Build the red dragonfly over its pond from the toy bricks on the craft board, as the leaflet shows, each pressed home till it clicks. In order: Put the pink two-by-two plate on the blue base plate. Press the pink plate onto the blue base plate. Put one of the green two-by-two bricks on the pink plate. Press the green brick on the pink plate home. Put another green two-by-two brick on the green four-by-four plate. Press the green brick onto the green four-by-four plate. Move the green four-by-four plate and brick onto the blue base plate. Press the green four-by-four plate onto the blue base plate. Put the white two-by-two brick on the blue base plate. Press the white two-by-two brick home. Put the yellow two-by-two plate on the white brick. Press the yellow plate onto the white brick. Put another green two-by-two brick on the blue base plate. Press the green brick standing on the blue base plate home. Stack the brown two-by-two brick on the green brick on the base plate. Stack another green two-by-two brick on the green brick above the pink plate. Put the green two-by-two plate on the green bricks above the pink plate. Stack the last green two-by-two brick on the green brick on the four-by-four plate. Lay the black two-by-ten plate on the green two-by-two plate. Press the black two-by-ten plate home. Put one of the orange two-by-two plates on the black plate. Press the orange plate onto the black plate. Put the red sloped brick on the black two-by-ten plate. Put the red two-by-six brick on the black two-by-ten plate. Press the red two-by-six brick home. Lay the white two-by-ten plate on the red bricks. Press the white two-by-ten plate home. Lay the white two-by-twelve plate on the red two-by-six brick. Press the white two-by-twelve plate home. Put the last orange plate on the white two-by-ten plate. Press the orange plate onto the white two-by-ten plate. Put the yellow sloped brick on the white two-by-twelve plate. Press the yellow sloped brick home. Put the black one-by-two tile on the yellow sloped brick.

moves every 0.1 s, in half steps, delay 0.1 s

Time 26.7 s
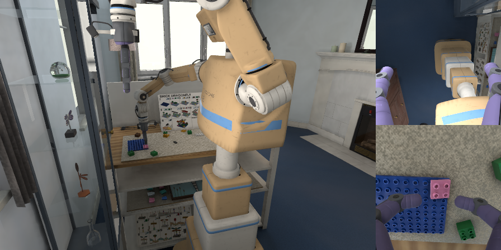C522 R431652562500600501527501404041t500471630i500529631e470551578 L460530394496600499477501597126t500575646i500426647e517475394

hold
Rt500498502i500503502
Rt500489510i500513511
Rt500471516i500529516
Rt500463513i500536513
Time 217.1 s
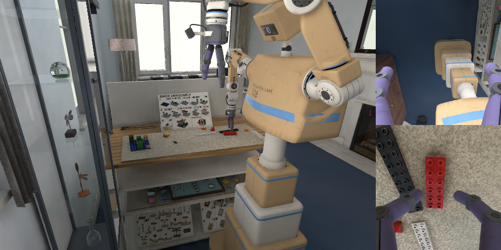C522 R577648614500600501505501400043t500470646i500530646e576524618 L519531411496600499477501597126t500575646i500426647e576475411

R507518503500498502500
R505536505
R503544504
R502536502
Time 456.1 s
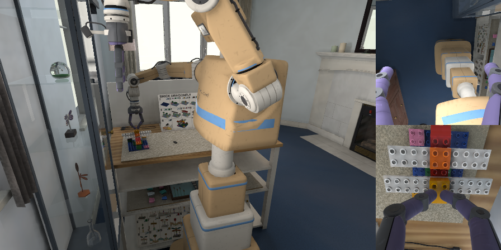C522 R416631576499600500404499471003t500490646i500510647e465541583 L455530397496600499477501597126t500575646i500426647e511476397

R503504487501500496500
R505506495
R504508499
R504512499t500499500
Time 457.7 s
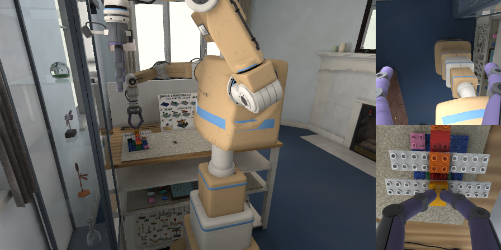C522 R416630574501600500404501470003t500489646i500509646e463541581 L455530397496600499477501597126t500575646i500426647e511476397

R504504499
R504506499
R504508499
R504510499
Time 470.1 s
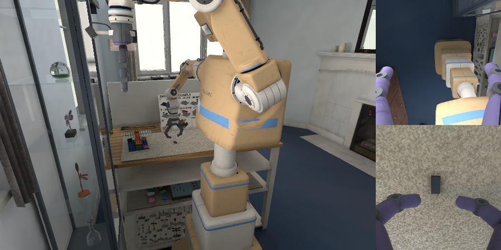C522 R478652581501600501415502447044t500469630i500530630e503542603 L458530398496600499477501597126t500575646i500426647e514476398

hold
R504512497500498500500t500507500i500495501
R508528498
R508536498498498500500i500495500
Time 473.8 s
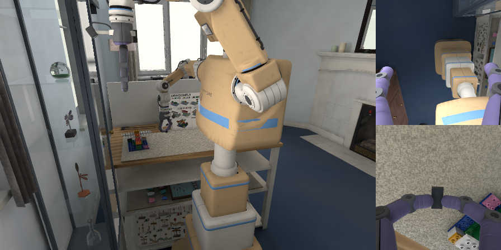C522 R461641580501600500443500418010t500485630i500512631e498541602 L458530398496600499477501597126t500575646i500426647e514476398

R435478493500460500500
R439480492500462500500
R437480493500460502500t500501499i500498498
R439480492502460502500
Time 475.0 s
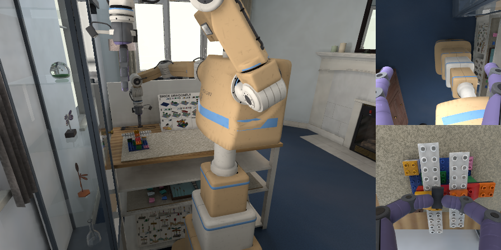C522 R419630577501600501524500403010t500485630i500512631e467540583 L458530398496600499477501597126t500575646i500426647e514475397

R489516498
Rt500501499i500497499
hold
hold
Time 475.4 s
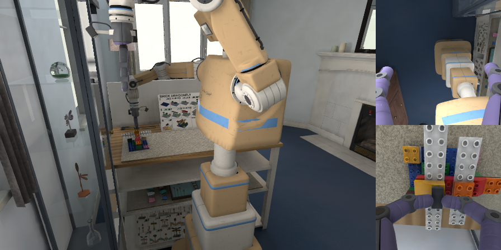C522 R415633577500600501530500405010t500485630i500512631e464542578 L458530398496600498477501597126t500575646i500426647e514475397

hold
hold
R506496499i500498499
hold
hold
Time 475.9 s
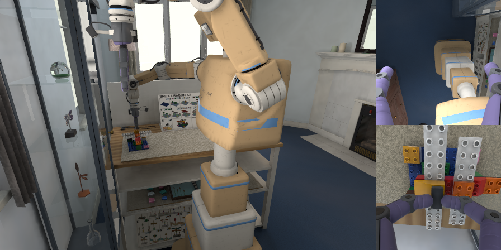C522 R415633577500600501530501404010t500485630i500511631e464542579 L458530398496600499477500597126t500575646i500426647e514475397

hold
R501496494502500500500
R500496492502502500500
R500502492502502500500
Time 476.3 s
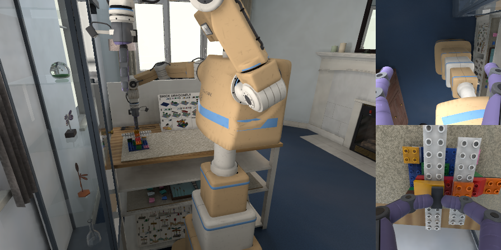C522 R415633576500600501530501404010t500485630i500511631e464542579 L458530398496600499477501597126t500575646i500426647e514475397

R504508497
R504506499
hold
hold
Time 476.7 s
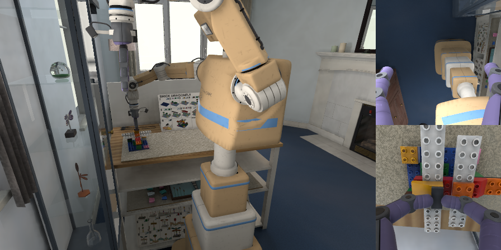C522 R415635576500600502529502404010t500485630i500511631e463543577 L458530398496600499477501597126t500575646i500426647e514475397

R502498498
R499500496
R499500496
R500500498
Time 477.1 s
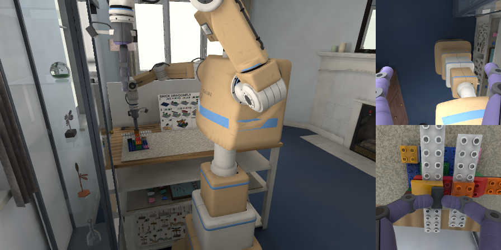C522 R414635576500600502529502404010t500485630i500511631e463543577 L458530398496600499477500597126t500575646i500426647e514475397

R502500498t500502499i500497498
hold
Rt500503499i500496498
Ri500495498
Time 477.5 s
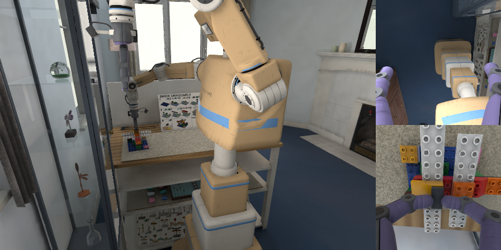C522 R414635576500600502529502404010t500485630i500512630e462544577 L458530398496600499477501597126t500575646i500426647e514475398

Rt500504498i500494497
R504502497
R504504497
R504506497
R504506497
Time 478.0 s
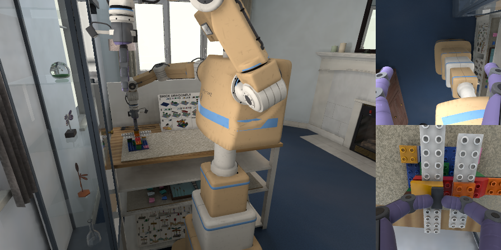C522 R414636576500600502529502404010t500485630i500512630e462544576 L458530398496600499477501597126t500575646i500426647e514475398

R504504497
Rt500505498i500492497
Rt500506498
Ri500491496
hold
R504500497
R504498497t500504499i500493498
Rt500501499i500498499
R504498497t500499500i500501500
Rt500497500i500503500
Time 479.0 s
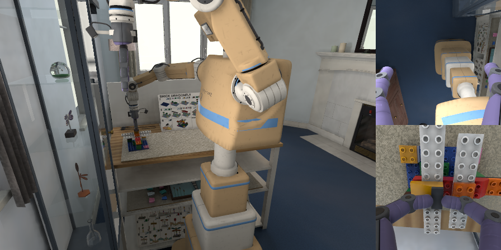C522 R414636576500600502529502404010t500485629i500512630e462544576 L458530398496600499477501597126t500575646i500426647e514475398

Rt500494501i500506500
Rt500484501i500517500
Rt500488501
hold
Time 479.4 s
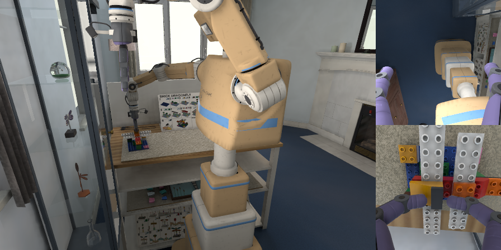C522 R414637575500600502529502404031t500474630i500522630e462544576 L458530398496600499477501597126t500575646i500426647e514475397

R504494497
R504490497
R502486500i500500501
R502482500
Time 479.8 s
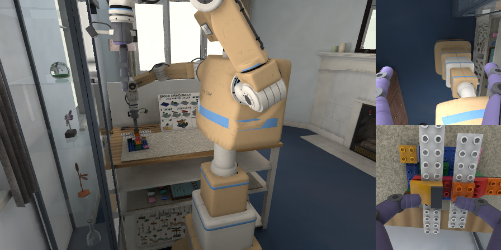C522 R414636575500600502529502404043t500470631i500529630e462544577 L458530398496600499477501597126t500575646i500426647e514475397

R504480497t500501499
R504484497
hold
R504496499
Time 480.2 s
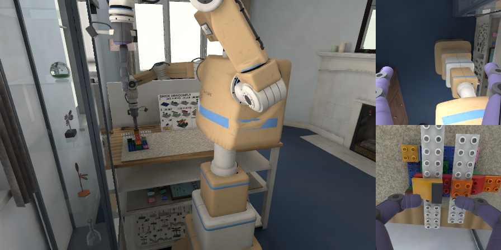C522 R414633575500600502529502404042t500471630i500529631e463542577 L458530398496600499477501597126t500575646i500426647e514475397

hold
R504494497t500496502i500506503
R504480497t500493509i500516515
R504462497t500477516i500528515
R508444498t500470513i500533510
R514432497t500465506i500524503e508458511
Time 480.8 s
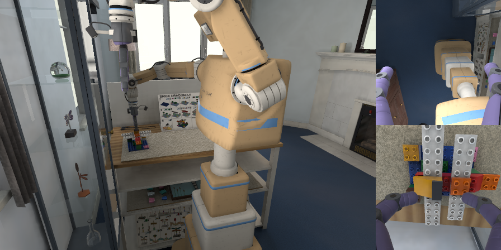C522 R414630575500600502529502404068t500461640i500546644e463541578 L458530398496600499477501597126t500575646i500426647e514475397

R532426487t500478501i500517500e519446521 Le495504505
R553426479t500488500e533446530
R572438475t500496500i500504500e542458536
R580448471t500499500e544472536
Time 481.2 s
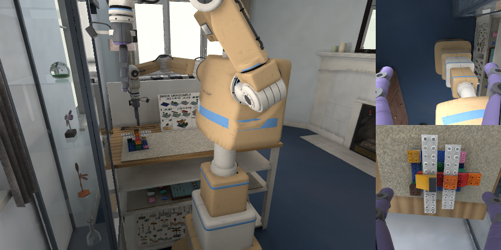C522 R420616573499600502529502404126t500427646i500573647e469531584 L458530397496600499477500597126t500575646i500426647e514475398

R577460470e539486531
R570468473e534488524
R557476478e524490515
R541484483e514492507
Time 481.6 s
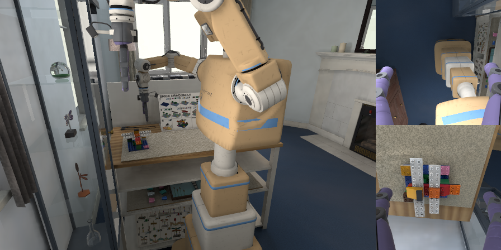C522 R435607568499600502529502404126t500426646i500574647e478527592 L458530398496600499477501597126t500575646i500426647e514475398

R524490489e504494501
Re498502498
hold
hold
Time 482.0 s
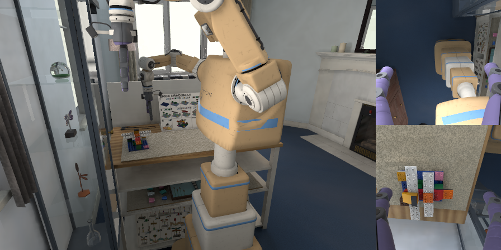C522 R440605566500600502529502404126t500426646i500574647e481526593 L458530398496600499477501597126t500575646i500426647e514475398

hold
hold
hold
hold
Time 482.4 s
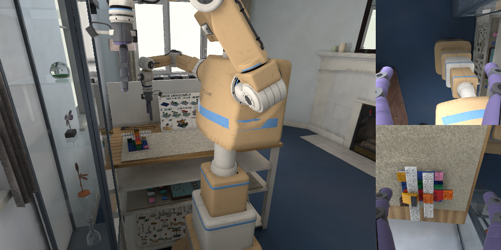C522 R440606566500600502529502404126t500426646i500574647e481526593 L458530398496600499477501597126t500575646i500426647e514475398

hold
hold
hold
hold
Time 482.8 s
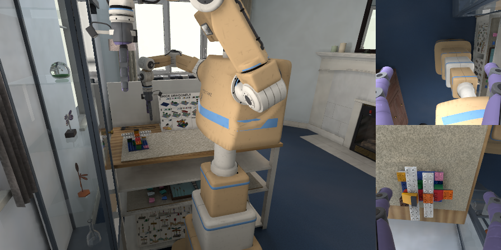C522 R440606566500600502529502404126t500426646i500574647e481526593 L458530398496600499477500597126t500575646i500426647e514475398

done
